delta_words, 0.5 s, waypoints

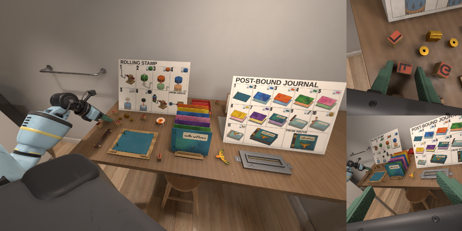R 366 142 -88, -32 28 90, 94 21 27, 110. L -362 442 508, 35 82 45, 79 -1 -61, 40. Base. Head 30 40. Camera 462, 0 64 77, 100 0 0

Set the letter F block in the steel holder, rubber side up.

R right 0 L right 2 down 2 away 1 tipaway 1 close 40 B500500500 E500500
